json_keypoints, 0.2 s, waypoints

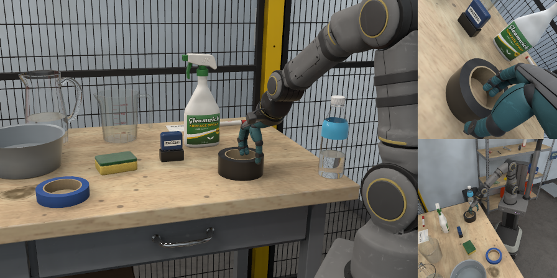R 422 -248 62, 0 0 -100, 82 -58 0, 52, tips 13 7 105, 18 72 106, 4 72 105. Camera 21 710 436, 45 -84 -31, -88 -48 1
{"arm": {"points": [421.8, -247.4, 181.9, 392.7, -226.7, 61.8, 451.7, -268.4, 62.1], "thumb": [12.6, 6.9, 104.5], "index": [17.6, 71.5, 105.5], "middle": [3.6, 71.8, 105.1]}}

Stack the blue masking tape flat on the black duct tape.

{"arm": {"points": [422.3, -247.6, 211.8, 393.0, -226.8, 91.7, 452.3, -268.7, 91.9], "thumb": [12.7, 7.2, 104.6], "index": [17.8, 71.3, 105.5], "middle": [3.2, 72.4, 105.0]}}
